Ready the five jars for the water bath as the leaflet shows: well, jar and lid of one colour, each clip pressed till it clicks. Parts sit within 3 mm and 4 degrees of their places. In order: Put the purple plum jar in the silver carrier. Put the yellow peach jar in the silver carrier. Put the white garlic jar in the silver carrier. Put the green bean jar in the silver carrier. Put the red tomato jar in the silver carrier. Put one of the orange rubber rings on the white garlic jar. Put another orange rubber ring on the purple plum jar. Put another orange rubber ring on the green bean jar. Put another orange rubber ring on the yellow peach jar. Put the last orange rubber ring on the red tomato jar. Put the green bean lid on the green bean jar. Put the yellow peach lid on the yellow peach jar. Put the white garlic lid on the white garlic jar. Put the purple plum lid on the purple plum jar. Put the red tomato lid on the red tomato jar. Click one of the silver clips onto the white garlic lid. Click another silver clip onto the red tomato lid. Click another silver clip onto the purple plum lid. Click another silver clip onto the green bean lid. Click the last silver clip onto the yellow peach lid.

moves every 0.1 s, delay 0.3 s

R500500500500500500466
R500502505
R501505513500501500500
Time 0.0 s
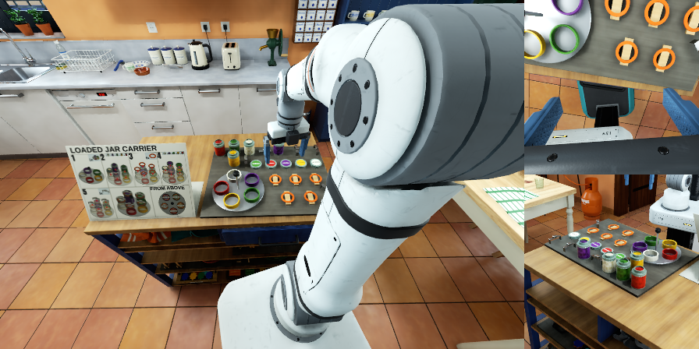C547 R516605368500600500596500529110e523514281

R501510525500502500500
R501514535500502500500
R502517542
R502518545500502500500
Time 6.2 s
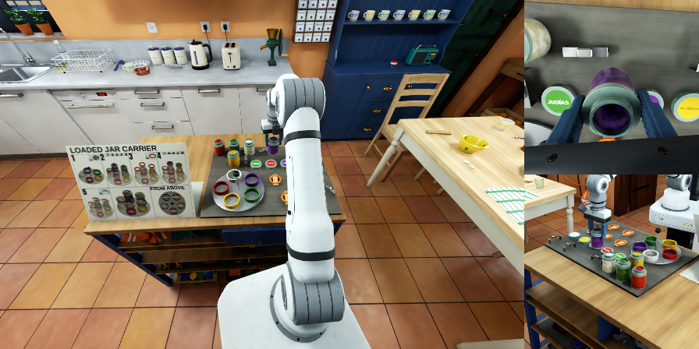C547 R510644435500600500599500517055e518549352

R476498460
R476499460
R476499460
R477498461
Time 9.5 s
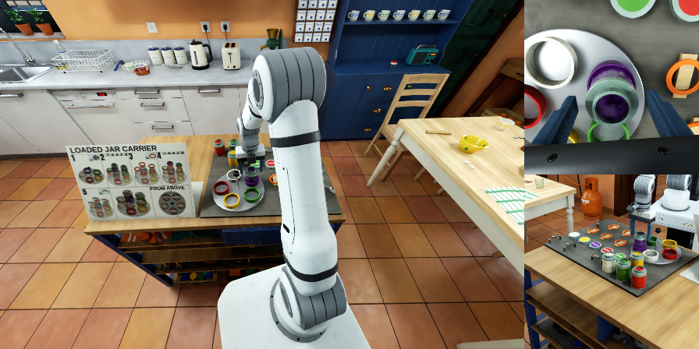C547 R486647395500600500599500517076e507529327

R475495532499498500500
R474499533500498500500
R474502533501498500500
R474504533501498500500
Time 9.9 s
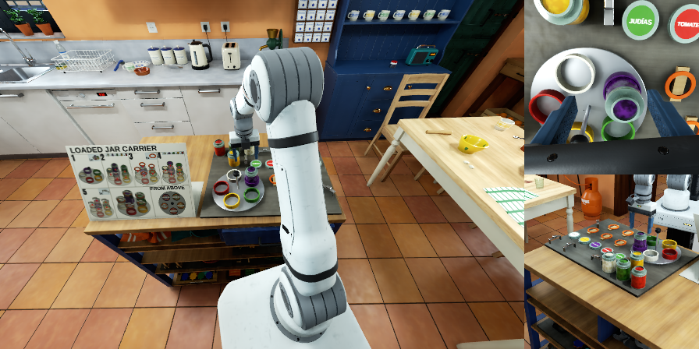C547 R479636404500600500598500518076e505531329

R475504532500498500500
R481503526500498500500
R487503517
R493501508501499501500
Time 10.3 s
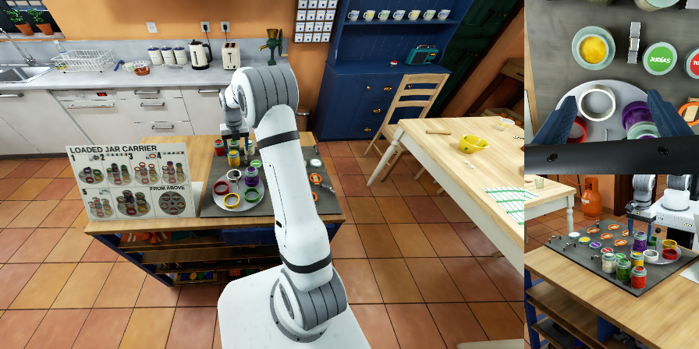C547 R468637418500600500598500521076e499540339

hold
hold
hold
R501510502
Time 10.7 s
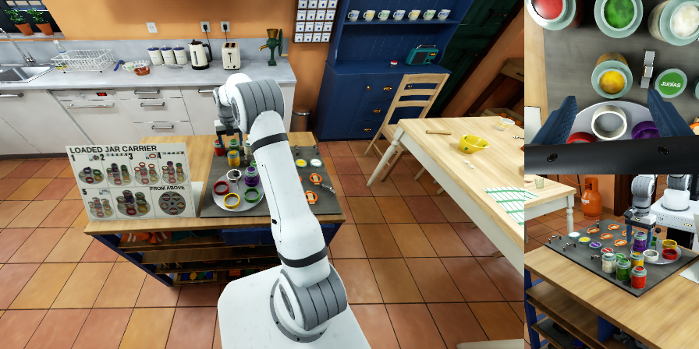C547 R462638426500600500597500523076e495548346

R502520504
R501527504
R500526501
R500525499
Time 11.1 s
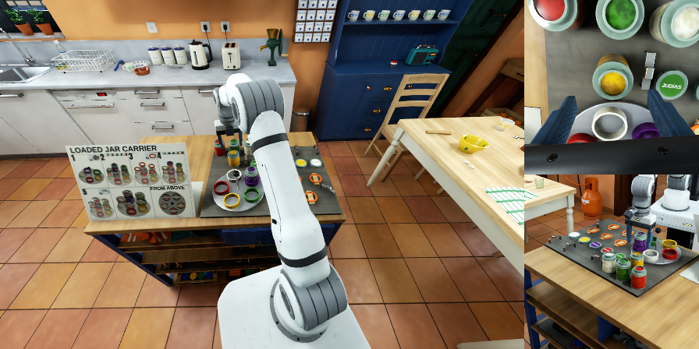C547 R462639426500600500597500524076e495548346

R501524499
R501520500
R500512501
R500505500
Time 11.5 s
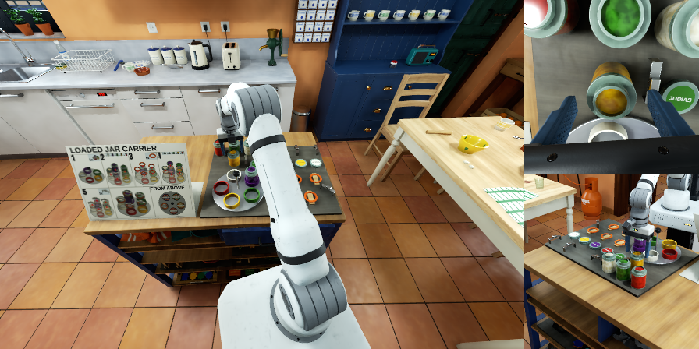C547 R463650427500600500597500523076e494552349

hold
hold
R500500499500500500471
hold
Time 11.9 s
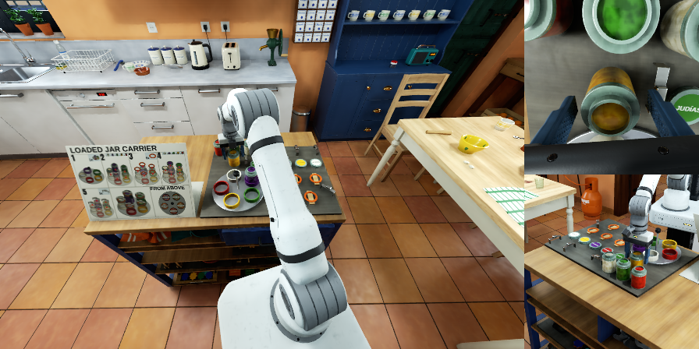C547 R463656427500600500597500523076e493555351

R500500500
hold
hold
hold
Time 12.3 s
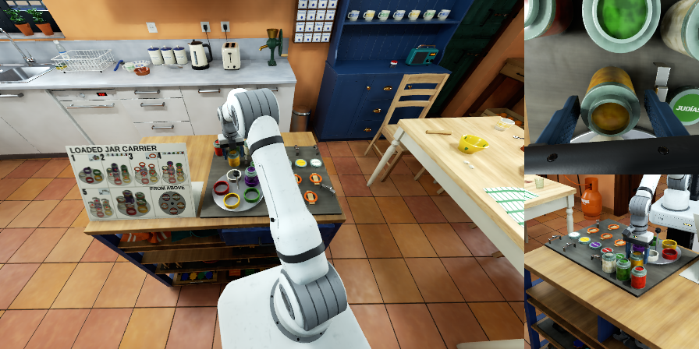C547 R463656427500600500597500523065e493555351

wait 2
R500500500500500500490
hold
R500499500
R500492500
R500483499
R500470498
R500462495
